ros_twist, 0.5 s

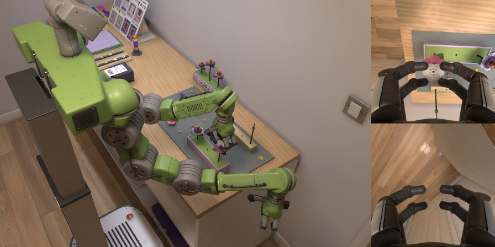R 444 -553 63, 0 0 -100, 72 69 0, 24, tips 19 -20 130, 18 20 130, -18 20 131, -18 -20 131. L 480 -227 170, 3 0 -100, 1 100 0, 19, tips 18 19 130, 18 -16 130, -18 -16 130, -18 18 131. Base. Camera -178 -898 1180, 42 59 -69, 82 -57 0

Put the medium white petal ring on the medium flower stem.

right_twist: {linear: {x: 0.000, y: 0.000, z: 0.000}, angular: {x: 0.00, y: 0.00, z: 0.00}}
right_gripper: {position: 0.023}
right_thumb: {thumb_x: 0.000, thumb_y: 0.000, thumb_z: 0.000}
right_index: {index_x: 0.000, index_y: 0.000, index_z: 0.000}
right_middle: {middle_x: 0.000, middle_y: 0.000, middle_z: 0.000}
right_ring: {ring_x: 0.000, ring_y: 0.000, ring_z: 0.000}
left_twist: {linear: {x: 0.000, y: 0.000, z: -0.003}, angular: {x: 0.00, y: 0.00, z: 0.00}}
left_gripper: {position: 0.018}
left_thumb: {thumb_x: 0.000, thumb_y: 0.000, thumb_z: 0.000}
left_index: {index_x: 0.000, index_y: 0.000, index_z: 0.000}
left_middle: {middle_x: 0.000, middle_y: 0.000, middle_z: 0.000}
left_ring: {ring_x: 0.000, ring_y: 0.000, ring_z: 0.000}
cmd_vel: {linear: {x: 0.000, y: 0.000}, angular: {z: 0.000}}
